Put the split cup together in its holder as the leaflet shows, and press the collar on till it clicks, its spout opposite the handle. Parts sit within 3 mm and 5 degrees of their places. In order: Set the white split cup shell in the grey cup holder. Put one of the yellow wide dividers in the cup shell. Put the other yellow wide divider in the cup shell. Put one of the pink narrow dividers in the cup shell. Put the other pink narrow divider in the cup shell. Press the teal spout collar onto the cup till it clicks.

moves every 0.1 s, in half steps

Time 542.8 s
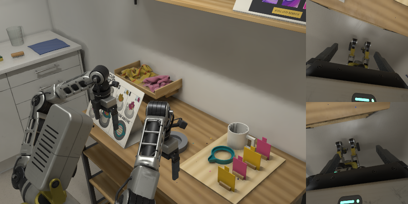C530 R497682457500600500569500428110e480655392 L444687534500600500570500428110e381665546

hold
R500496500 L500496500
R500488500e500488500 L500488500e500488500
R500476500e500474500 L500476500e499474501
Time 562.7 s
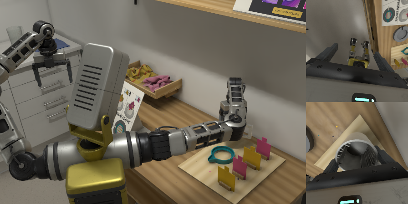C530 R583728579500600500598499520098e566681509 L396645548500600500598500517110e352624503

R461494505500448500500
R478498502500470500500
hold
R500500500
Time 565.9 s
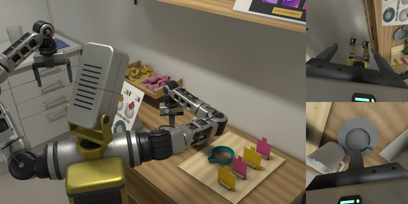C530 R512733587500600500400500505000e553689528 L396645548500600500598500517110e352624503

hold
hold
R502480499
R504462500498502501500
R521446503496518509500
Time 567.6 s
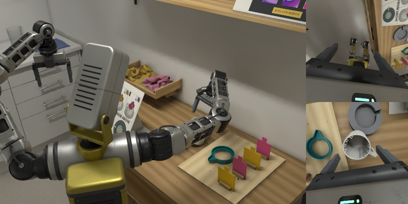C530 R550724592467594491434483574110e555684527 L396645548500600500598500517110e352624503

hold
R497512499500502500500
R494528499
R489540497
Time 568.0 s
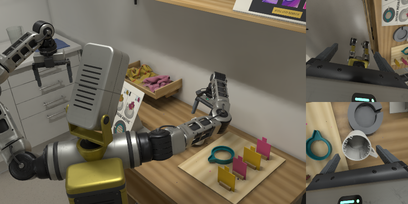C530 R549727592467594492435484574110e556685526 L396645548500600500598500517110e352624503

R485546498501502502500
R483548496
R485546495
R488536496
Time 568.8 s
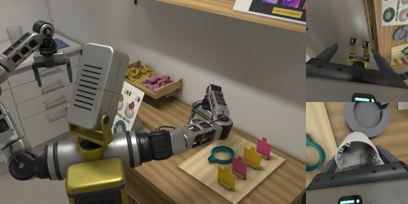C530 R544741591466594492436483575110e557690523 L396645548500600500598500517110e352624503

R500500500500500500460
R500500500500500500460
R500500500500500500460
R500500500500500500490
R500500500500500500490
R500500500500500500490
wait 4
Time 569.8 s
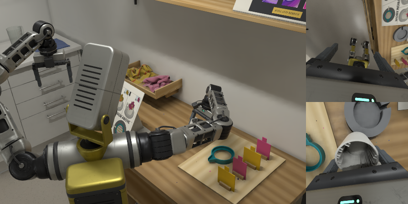C530 R544741591466594492436483575098e557690523 L396645548500600500598500517110e352624503

R500486500
R497472499500498500500
R492452498505484497500
R482440497511470491500
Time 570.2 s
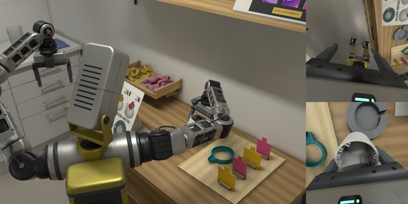C530 R543734591469595492429482569098e557688523 L396645548500600500598500517110e352624503

R464448494514462489500
R451468490514462489500
R457486491510468489500
R468496494506478494500
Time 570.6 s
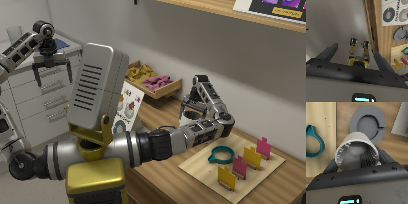C530 R534728589479598494413484547098e558686522 L396645548500600500598500517110e352624503

R482500497503490498500
hold
hold
R486500497501490497500
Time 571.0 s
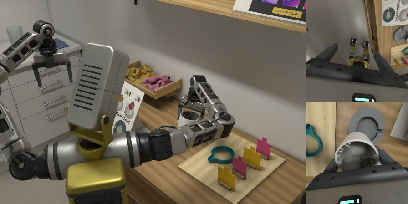C530 R532728589480598494411484544098e558686522 L396645548500600500598500517110e352624503

R470502493505480492500e499496503
R448506492509468485500e495496508
R433506490512460481500
R424508488510458482500
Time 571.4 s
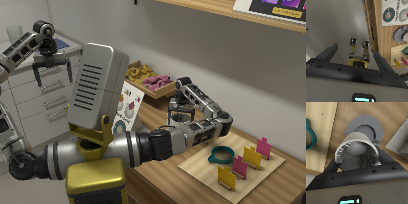C530 R520729587493600498402494518098e557686524 L396645548500600500598500517110e352624503

R430510489508464483500
R451514493505478490500
R472516496
R487512498
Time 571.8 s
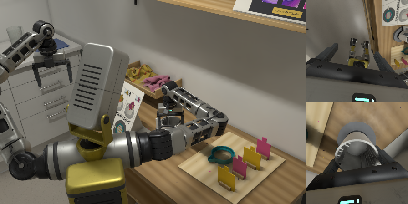C530 R511732585500600500400500504098e553689528 L396645548500600500598500517110e352624503

R497504499
hold
hold
R504510502
R507520503499502498500
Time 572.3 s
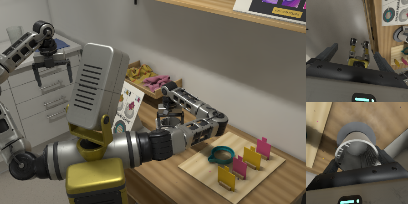C530 R511734585500600500400500504098e553689528 L396645548500600500598500517110e352624503

R507522503
R503518501
R500520500
R500520500
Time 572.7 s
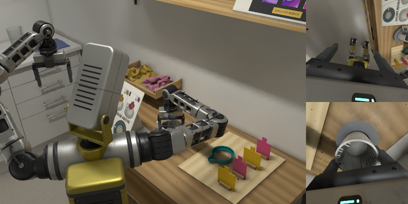C530 R511738586501600500400501505098e553690528 L396645548500600500598500517110e352624503

R501526502
R501516502
R503506501
hold
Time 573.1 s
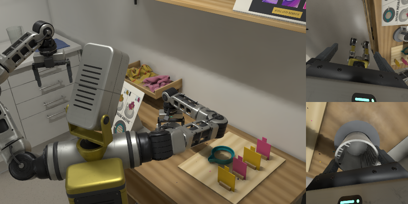C530 R511741586500600500400500505098e553691527 L396645548500600500598500517110e352624503

hold
R503504501500502500514
hold
R501502502499500498500
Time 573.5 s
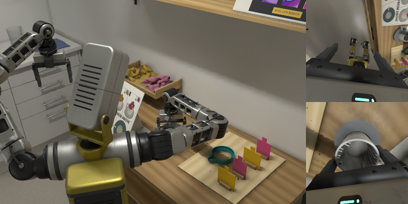C530 R512742586500600500400500505110e553691527 L396645548500600500598500517110e352624503

hold
R500496500
R500482500
R502462499500502500500
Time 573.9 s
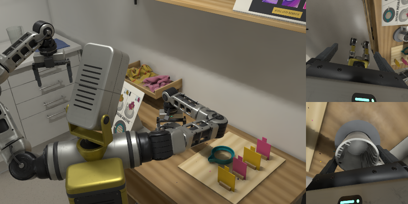C530 R512740586500600500400500505110e553691528 L396645548500600500598500517110e352624503

R504434495500506500500
R509412488500516500500
R519408470500542500500
R531420452500570500493
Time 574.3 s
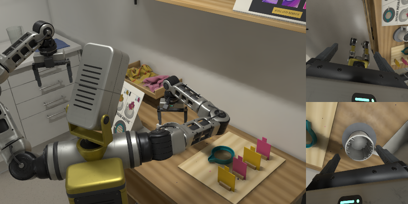C530 R514723583500600500402500521110e555686526 L396645548500600500598500517110e352624503

R546446434500582500500
R555472421500584500484
R559492414498584501500
R561504408498584501484
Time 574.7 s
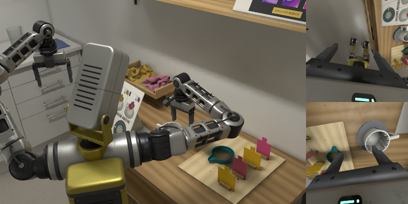C530 R525715566500600501434500575087e566679510 L396645548500600500598500517110e352624503

R560512406498582501500
R558514407500582500485e522448373
R560512406500584500500e507452371
R560510406498584501484e493452372
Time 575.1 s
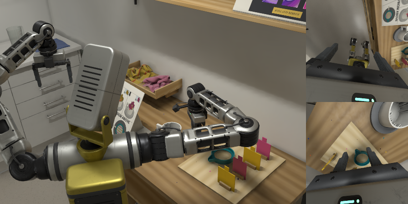C530 R536717548501600501483499599056e571668481 L396645548500600500598500517110e352625503

R561512408498582501500e481454375
R562514410500582500495e468460381
R562510410500582500500e458468387
R559506409498578501500e453474398
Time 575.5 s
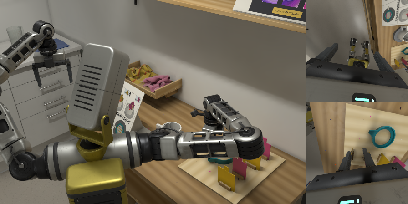C530 R552720526500600501552499585035e564659454 L396645548500600500598500517110e352625503

R555506414498558501500e451482410
R550508424500534500500e454490425
R538512443499514498500e465500451
R526514465
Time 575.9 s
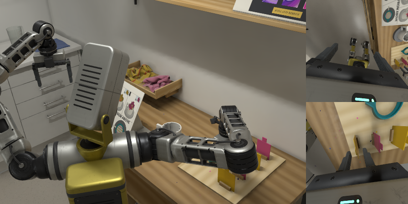C530 R562722509500600501576500565035e554657438 L396645548500600500598500517110e352624503

R512510485
R504502495500500500500
hold
hold
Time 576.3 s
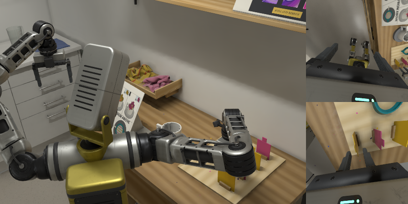C530 R564723507500600500576500565035e553657436 L396645548500600500598500517110e352625503

R498516501
R496534500500502500487
R496538500
R496532500
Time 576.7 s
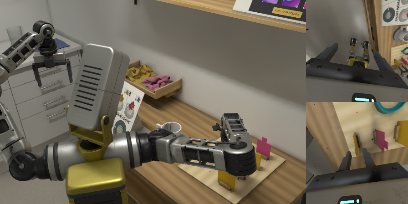C530 R563728507500600500576500565035e554658437 L396645548500600500598500517110e352625503

R497520499
hold
hold
R500500500500500500474
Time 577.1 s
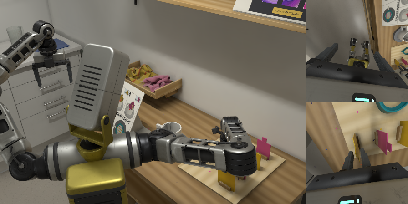C530 R563732507500600500576500565022e554658438 L396645548500600500598500517110e352625503

hold
R500500500
hold
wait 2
R500486500
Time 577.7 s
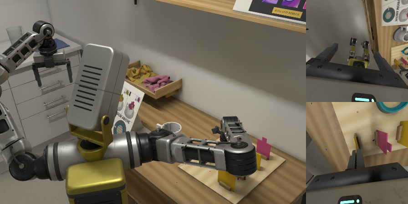C530 R563731507500600500576500565002e554658438 L396645548500600500598500517110e352625503

R499468503
R497450507
R492438514
R478440537500498500500e519494526
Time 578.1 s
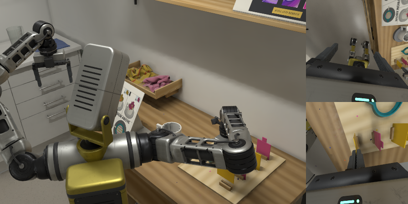C530 R562721509500600501576500565002e553656438 L396645548500600500598500517110e352625503

R466450559
R460466568498498501500
R460480565500496500500
R468490551
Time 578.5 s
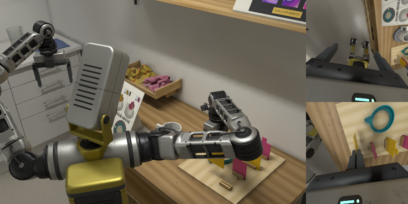C530 R553713524500600500574500567002e561655451 L396645548500600500598500517110e352624503

R478494533
R489496516
R496498505
hold
R500500500
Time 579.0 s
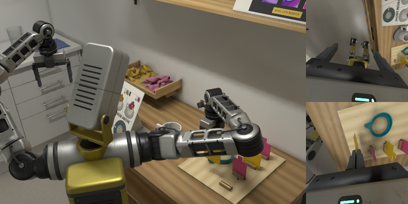C530 R551712527500600500574500567002e564655456 L396645548500600500598500517110e352624503

R499500503
R491498515500498500500
R478494533
R464486555498498501500
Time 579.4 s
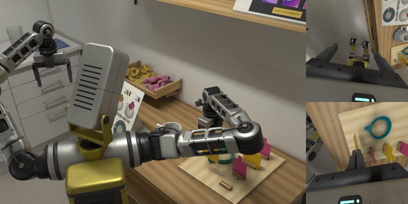C530 R548711530500600500574499567002e565656460 L396645548500600500598500517110e352624503

R452482575500496500500
R445480586500494500500e526550621
R442480588e515572637
R442478588500496500500
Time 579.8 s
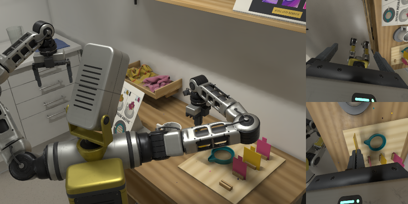C530 R537707548500600500572500570002e570667486 L396645548500600500598500517110e352624503

R444480589500494500500
R452486577e468560619
R457488564502498499500e469514583
R462486559502496499500e472492565
